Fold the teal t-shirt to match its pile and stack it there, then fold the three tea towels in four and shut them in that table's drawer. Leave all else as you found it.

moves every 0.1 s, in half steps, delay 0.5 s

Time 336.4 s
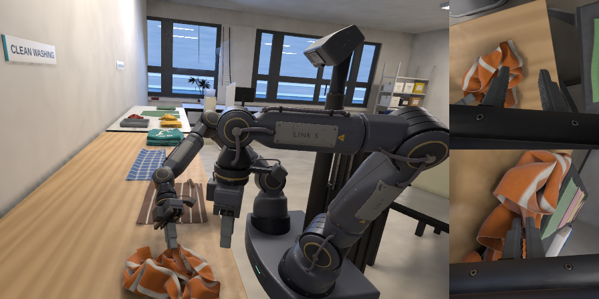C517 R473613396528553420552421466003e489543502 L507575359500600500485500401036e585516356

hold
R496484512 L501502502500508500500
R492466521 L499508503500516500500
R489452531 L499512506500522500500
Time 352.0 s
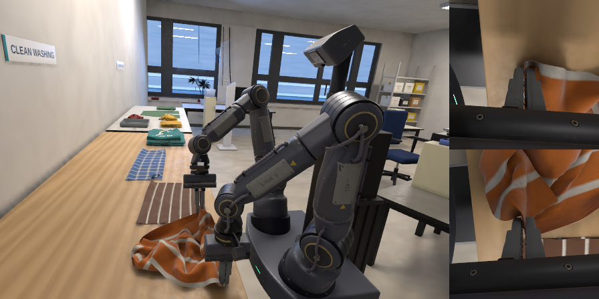C517 R487609442507593463402500480003e533514506 L509624382500600500401500484002e564511373

L454470529507498500500
L442478535507500500500
L431482544508500502500e442498551
L425486550507500503500
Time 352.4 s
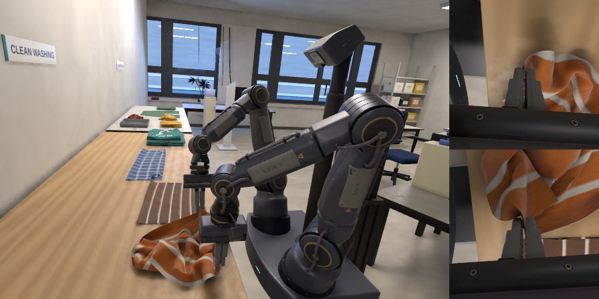C517 R487610442507593463402500480003e533514506 L504610384499600505402500481002e571512368

R503498501 L423488554507500503500
L421490555507500503500
L426494555507500503500
L428498555507500503500
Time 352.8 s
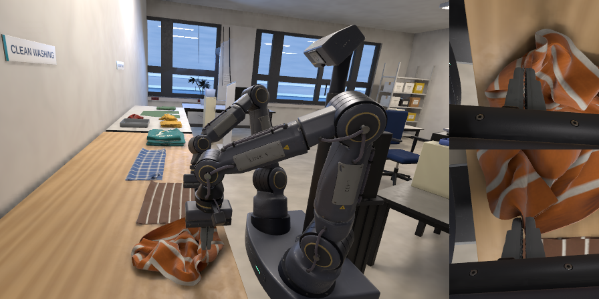C517 R487610442507593463402500480003e533514506 L491604392498599511402501480002e562511375

L431508556507500503500
L434520556507500503500
L440538555
L450552548504500502500
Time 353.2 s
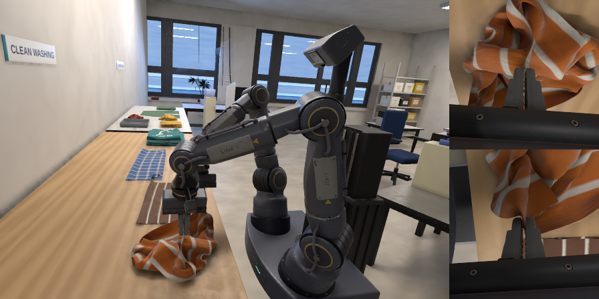C517 R487609442507593463402500480003e534514506 L477602402497599515402500480002e552512383

L471562528
L489564509503498501500e468522516
L500556500
L503544501
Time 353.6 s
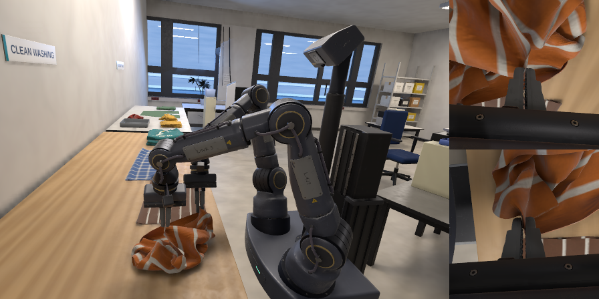C517 R487609442507593463402500480003e534514506 L462605413496598519402500480002e538517390

L503522501
hold
hold
hold
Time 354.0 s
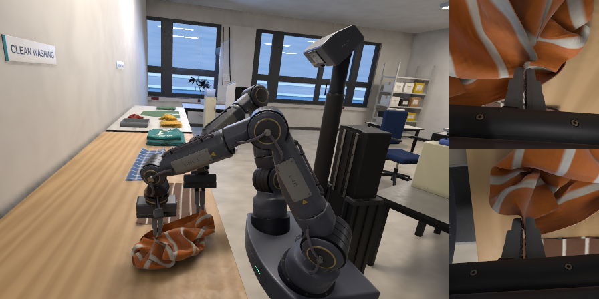C517 R487609442507593463402500480003e534514506 L457618418496598520402500480002e528523396

hold
L502506503
L502512506
L502514506
L500510504
L502506503
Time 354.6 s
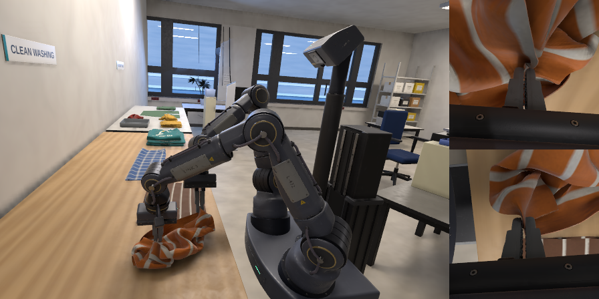C517 R487609442507593463402500480003e534514506 L457622419496598520402500480002e526524396

L501506502
hold
hold
R502500499500500500509
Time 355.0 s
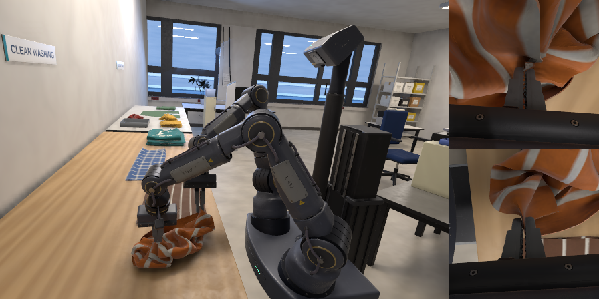C517 R487609442507593463402500480003e534514506 L457624419496598520402500480002e525525397

R503500501
R504500502
R504500502
R507502503
R508502505
R509500506
R510498505
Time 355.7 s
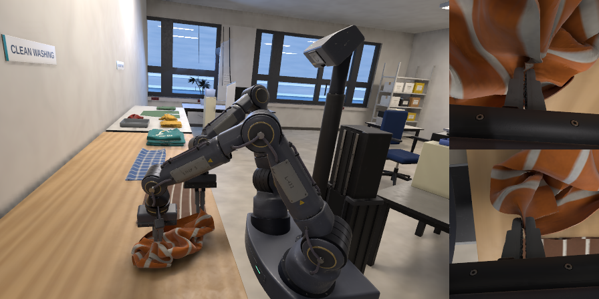C517 R487610442507593463402500480004e534514506 L457624420496598520402500480002e525525397

R513496506
R514496507
R513496509
R512496507
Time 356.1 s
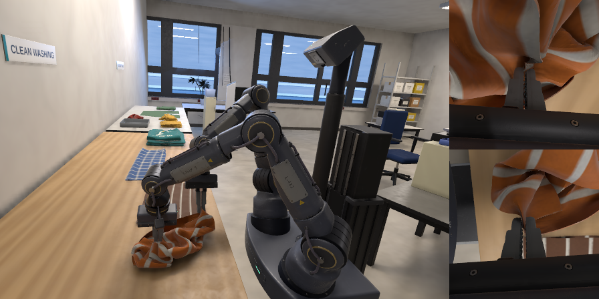C517 R488610443507593463402500480004e534514507 L457624420496598520402500480002e525525397

R513496509
R515496509
R515496509500500500509
R514496510
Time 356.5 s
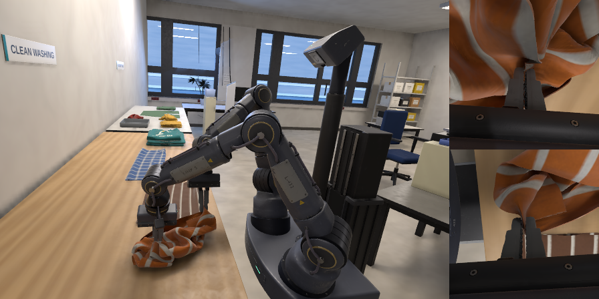C517 R491610444507593463402500480004e536514508 L457624420496598520402500480002e525525397

R514496510
R514498510
R512498507
R507498503502500499509
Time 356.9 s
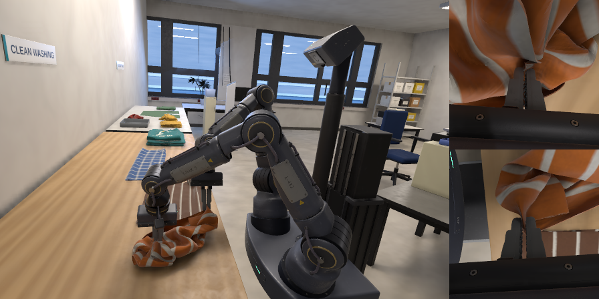C517 R493609446507593463402499480005e540514511 L457624420496598520402500480002e525525397

hold
hold
hold
hold
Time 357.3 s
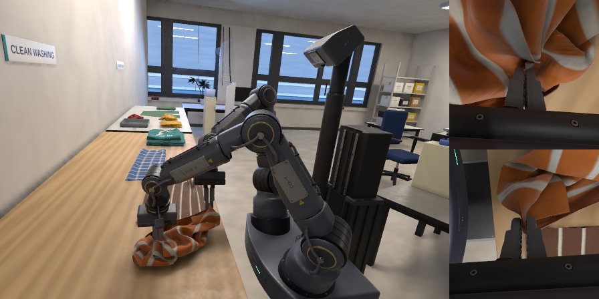C517 R495609448507593463402499480006e542514512 L457624420496598520402500480002e525525397

R507498503
R508496505
R509496506
R509498506
R510498505
R512496507
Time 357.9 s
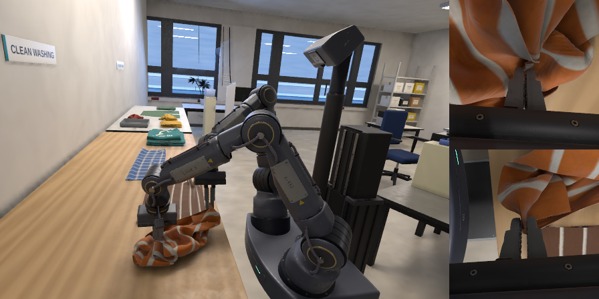C517 R495609448507593463402499480006e542514512 L457624420496598520402500480002e525525397

R512496507
R512498507
R509498506500500500497
R508498505
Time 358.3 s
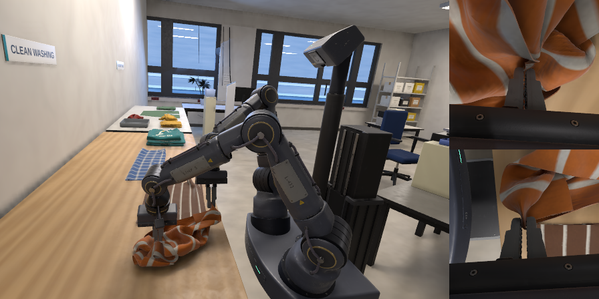C517 R497609449507593463402500480006e544514513 L457624420496598520402500480002e525525397

R507498503
R503498501500500500509
R502498499500500500497
hold
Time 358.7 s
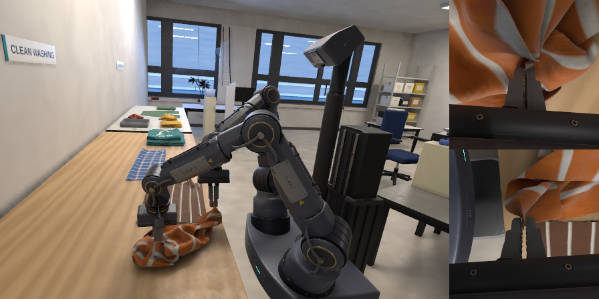C517 R499608451507593463402500480005e546514515 L457624420496598520402500480002e525525397

hold
R503500501500500500509
hold
hold
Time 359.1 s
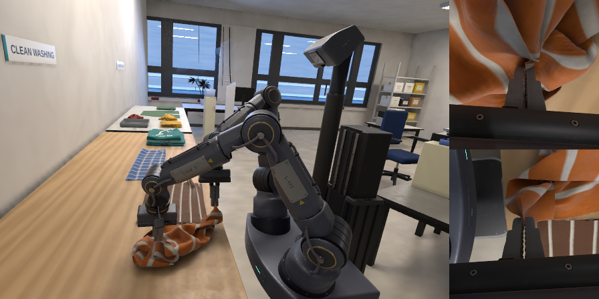C517 R499608451507593463402500480002e547514515 L457624420496598520402500480002e525525397

hold
hold
R501498497500500500490
R498498497
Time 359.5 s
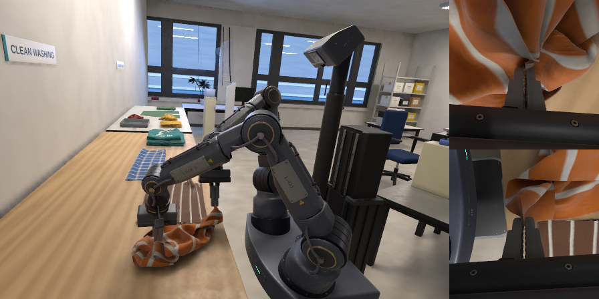C517 R500608451508593463402500480003e547514515 L457624420496598520402500480002e525525397

R497498495
R497496495
hold
R501498497
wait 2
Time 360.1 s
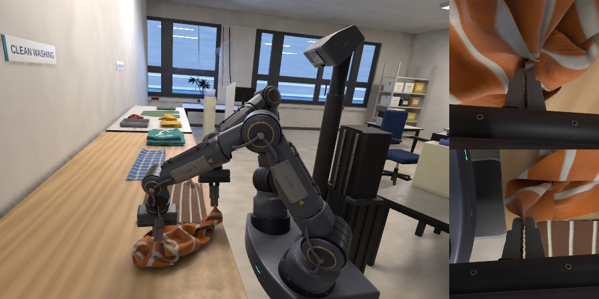C517 R499608451508593463402500480003e547514515 L457624420496598520402500480002e525525397

hold
hold
R498492494501500502500 L507486493499500503500
R495486489502500503500 L513466487
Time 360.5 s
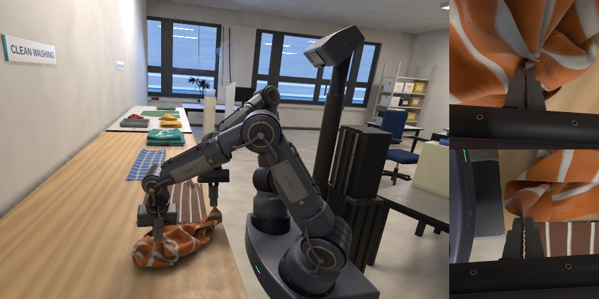C517 R498608450508593463402500480002e546514515 L457624420496598520402500480002e525525397

R492476484502500506500 L519440478500500504500
R490468480502500506500 L524424471499500506500
R487464480503500508500 L527420461500500507500
R487460480503500508500 L528424458498500508500e560468471
R486458483502500511500 L529432456497500507500e558472472
R484454486502500511500 L528432451498500508500e561476466
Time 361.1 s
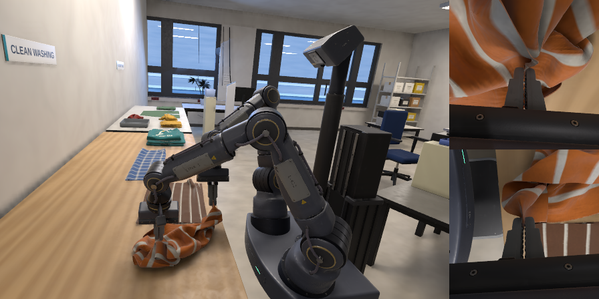C517 R497605448506593464402498480002e546514515 L459618418494598520402498480002e530522395

R484452486500500512500 L530434443496500509500
R484448486500502512500 L531436440498500511500
R485446488500502512500 L532440439498500511500
R486444490502500511500 L531442437499500510500
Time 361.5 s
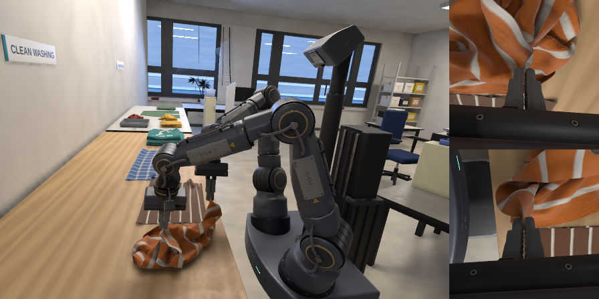C517 R494597445500594466402493480002e547514515 L464602409489597519402492480002e543515388

R486440490502500511500 L533442436496500509500
R489440490502500511500 L533444441496500509500
R492440491501500513500 L536440444496500509500
R494438490501500513500 L537436446498500511500
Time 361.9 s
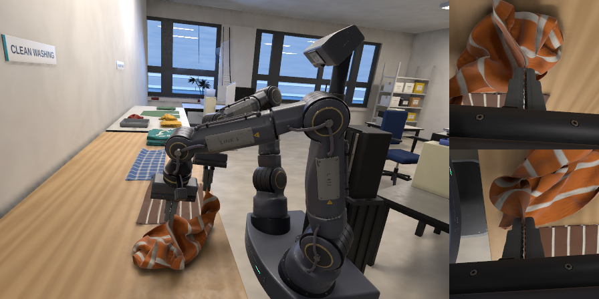C517 R491588442493594466403486481002e548514516 L469591399482597518403486480002e553512381

R499438491500500514500 L535432451499500513500
R504436491498502515500 L534432457497500514500
R505434492499502517500 L535428459496500517500
R505432490499500517500 L536426460495500518500
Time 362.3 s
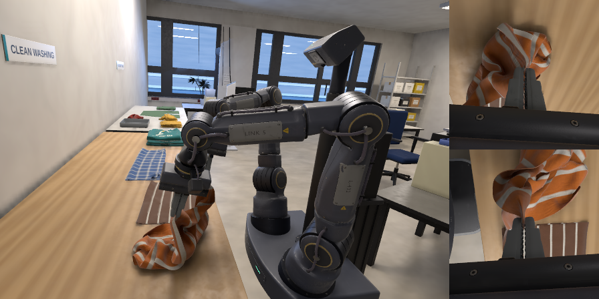C517 R488576440486594467404479480002e549514516 L476579386475595516404479480002e566511371

R505432490497500518500 L540424458496500519500
R506432491497502518500 L542424461496500517500
R507428493497502518500 L543424463496500517500
R506426494499500517500 L540424465496500517500e536530463
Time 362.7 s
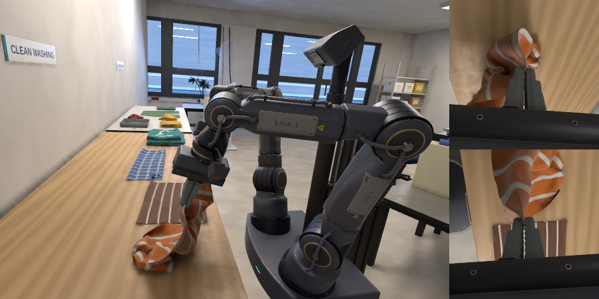C517 R488563438476591467407469481002e551515518 L483565376467593515407470481002e579514361

R506424494497500518500 L538424471496500517500
R506424494497500518500 L538422474496500517500
R506420498498500520500 L535422480496500519500
R506416498498500520500 L532420487496500519500
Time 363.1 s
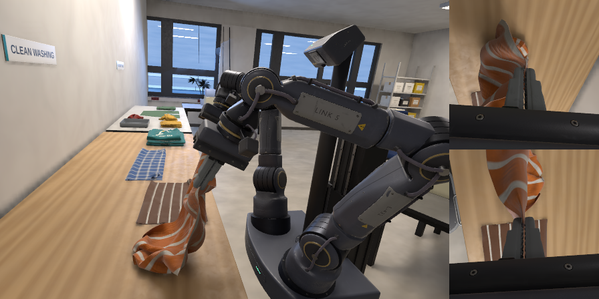C517 R489549436465587466411457482002e552515519 L491549368455588512412457482002e591520352

R509414499497502521500 L530416491496500519500
R512416500495502522500 L529414493496500519500
R514416503495500522500 L529410493495500522500
R515416505495500522500 L529408493495500522500
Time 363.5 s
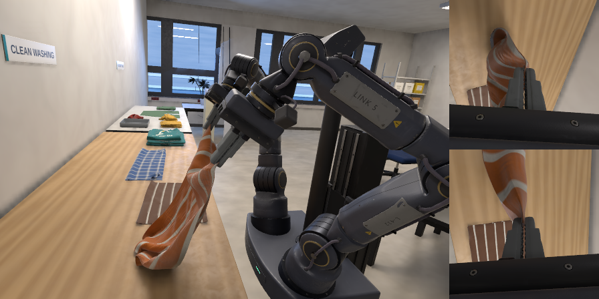C517 R490533435454582465417446483002e551515519 L499534362444582510417446483002e597525345

R517412504495500522500 L528406496495500522500
R517414501497500521500 L525414498497500521500
R514430500496500517500 L519430500497500518500e487494501
R512450500498500511500 L514450503498500511500
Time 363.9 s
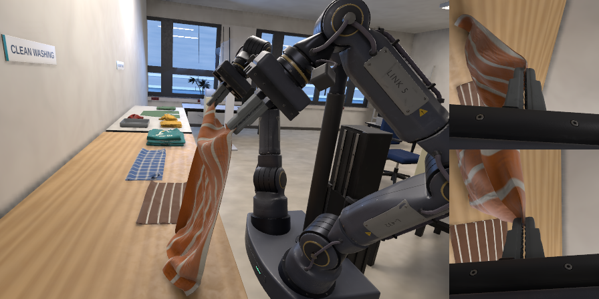C517 R492513435441572463428433485002e550514517 L506514359431572507427433485002e600527344

R506476501499500506500 L505476504499500506500
R503492501499500503500
hold
hold
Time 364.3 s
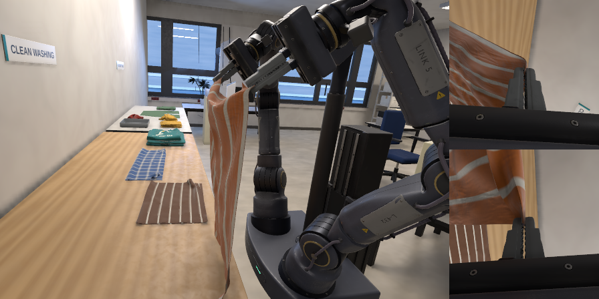C517 R495498435432563461437424487002e548514515 L511498358422563506437423487002e599526345

hold
hold
R499500503
L499498503
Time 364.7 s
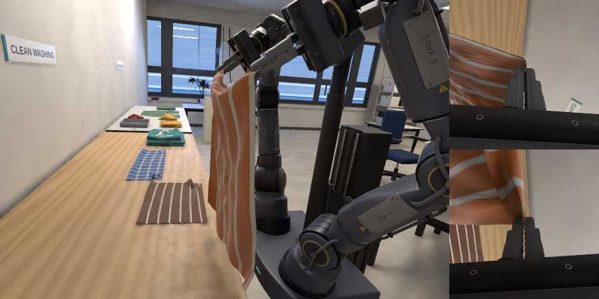C517 R496493435430560461440421488002e546513513 L512493358420560505440421487002e597525345

hold
hold
hold
hold
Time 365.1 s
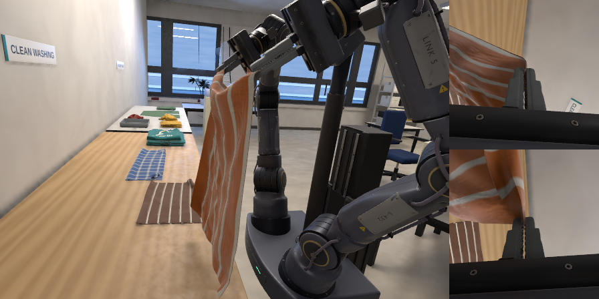C517 R496493435430560461440421488002e547513513 L512493358420560505440421487002e597525345

hold
hold
hold
hold
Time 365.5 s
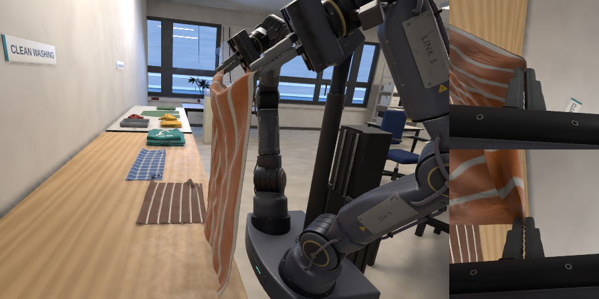C517 R496493435430560461440421488002e547513513 L512493359420560505440421487002e597525345

hold
hold
hold
hold
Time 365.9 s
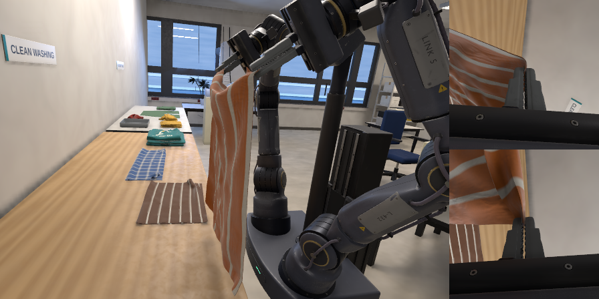C517 R496493435430560461440421488002e547513513 L512493359420560505440421487002e597525345

hold
hold
hold
hold
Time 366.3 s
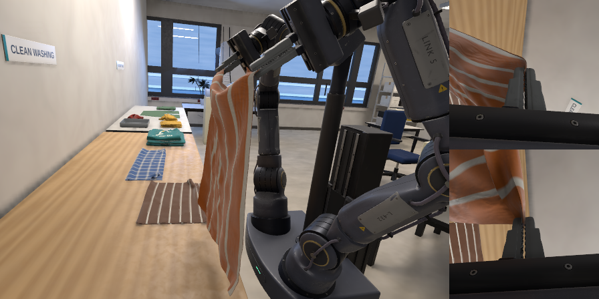C517 R496493435430560461440421488002e547513513 L512493359420560505440421487002e597525345

hold
R499498503
hold
hold
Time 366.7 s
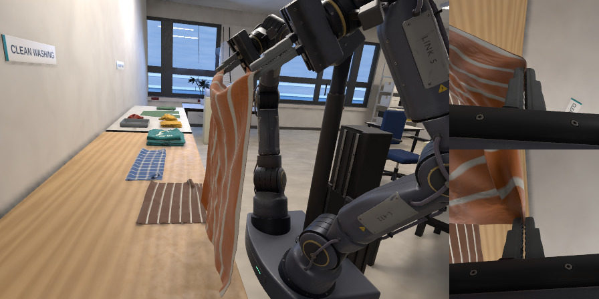C517 R496493435430560461440421488002e547513513 L512493359420560505440421487002e597525345

R501500502
hold
hold
hold
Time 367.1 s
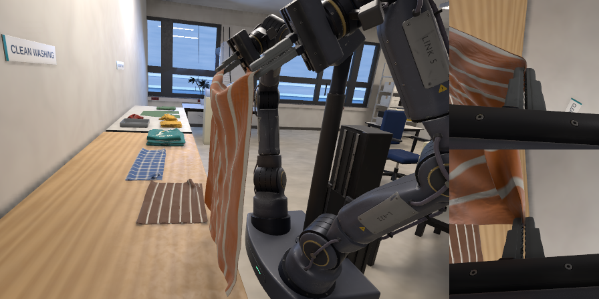C517 R496493435430560461440421488002e547513513 L512493359420560505440421487002e597525345

hold
hold
hold
hold
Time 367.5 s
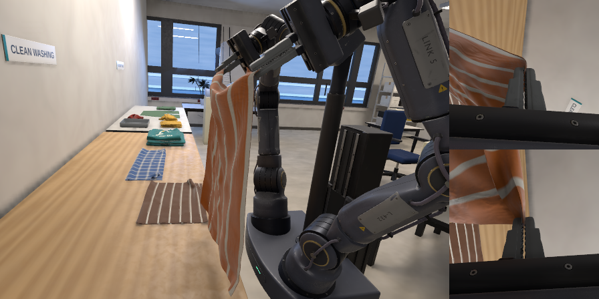C517 R496493435430560461440421488002e547513513 L512493359420560505440421487002e597525345

hold
hold
hold
hold
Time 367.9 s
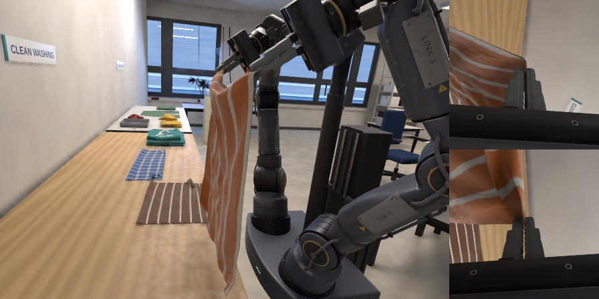C517 R496493435430560461440421488002e547513513 L512493359420560505440421487002e597525345

hold
hold
hold
hold
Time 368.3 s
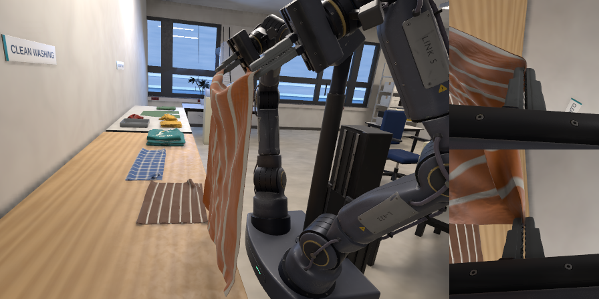C517 R496493435430560461440421488002e547513513 L512493359420560505440421487002e597525345

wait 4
R507516503 L507508503
R512536504501500497500 L512520504501500497500
R513552506 L514530503500500496500
R509562506501500494500 L507540503501500494500
R495564503502500492500 L492548498502500492500
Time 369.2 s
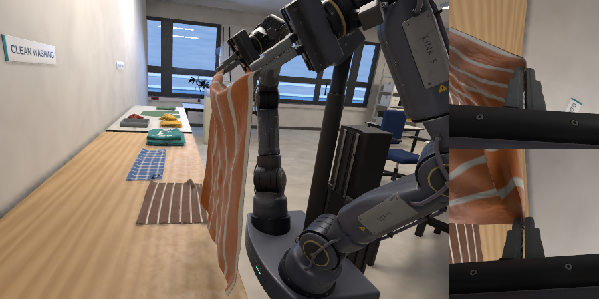C517 R496493435430560461440421488002e547513513 L512493359420560505440421487002e597525345

R476564499502500489500 L475554495502500489500
R458560494502500489500 L462556493502500489500
R450556492502500489500 L455558493502500492500
R450552492501500490500 L451554493502500492500
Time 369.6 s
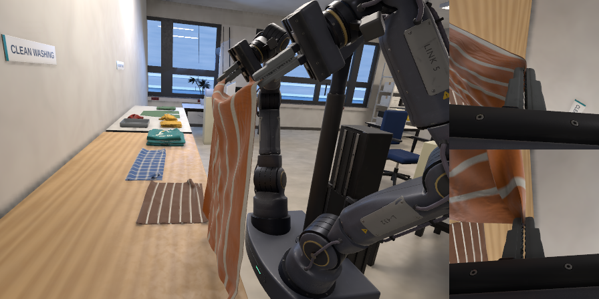C517 R497501436431561461439422487002e549514517 L514498359422562505438422488002e599527344

R452550492500500493500 L450552492500500493500
R451550491500500493500 L448550493500500493500
R450548489502500492500 L447552491500500493500e482490505
R450546492502500492500 L447548491502500492500
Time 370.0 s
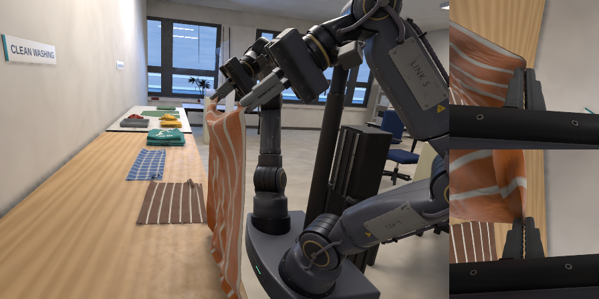C517 R490516434436567463432428486002e552515520 L507511358427568507432428486002e601529342

R448550493503500493500 L448546488503500493500
R448548493501500494500 L450546489501500494500
R449550490500500493500 L450548489501500494500
R447550491500500493500 L449550490500500493500
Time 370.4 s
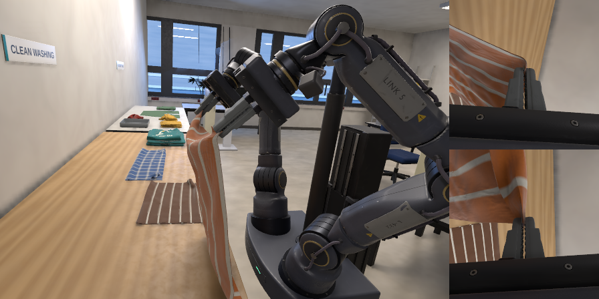C517 R480526432440571463428432486002e550514517 L496522356431572507428432485002e598527344

R449548495501500494500 L450546492501500494500
R449546495501500494500 L451548491501500494500
R452544495501500494500 L453548490501498494500
R449548495500500493500 L451548491500498493500
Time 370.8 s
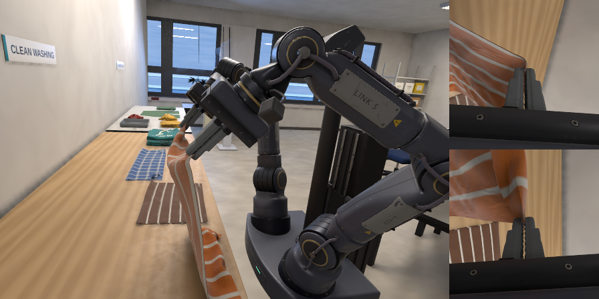C517 R470536430443574464425435485002e547514514 L486531353434575508425436485002e595524346

R450550492500500493500 L450548492500500493500
R448546493501500494500 L451546493501500494500
R449544490501500494500 L450544492501500494500
R452542488 L451544491
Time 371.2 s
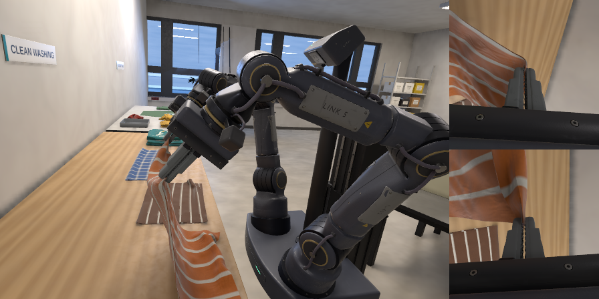C517 R458547428448578465422440484002e539513508 L474543351438578509422440484002e585517355

R451546486500500496500 L448546488501500497500
R451544486500500496500 L449546490501500497500
R448544488502500496500 L447544491500500496500
R449544490502500496500 L445544492500500496500
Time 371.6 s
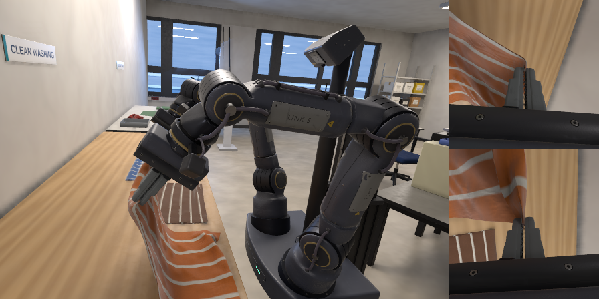C517 R448556426451580465419443484002e533513503 L464552349442581510419444483002e575513365

R450544492 L445544492501500497500e423520516
R450544492501500497500 L449544490501500497500
R451542491500500496500 L451542491501500497500
R462532493 L462530493501500497500
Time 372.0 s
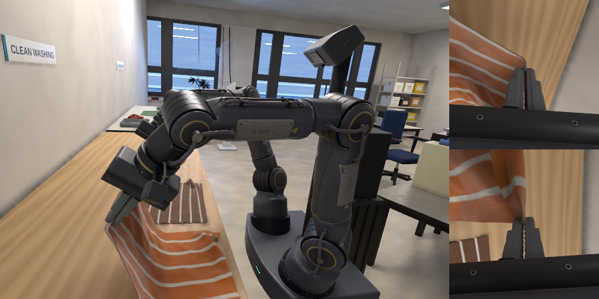C517 R437566423454582466417446483002e524516497 L453562347444582510418446483002e560512372

R476520496 L476520496
R490508499 L491508501
R498500501500500500500
L501498502
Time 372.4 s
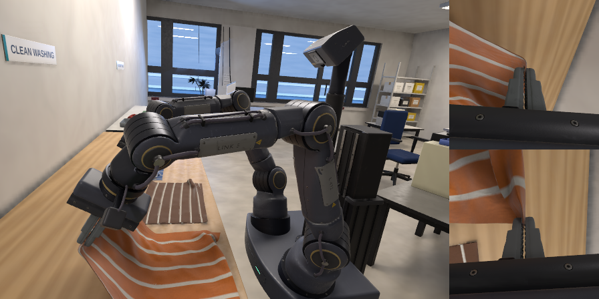C517 R426575421456583467416449482002e514520491 L442571344447584511416449483002e544516375

hold
hold
L503498501
R503498501 L504496500
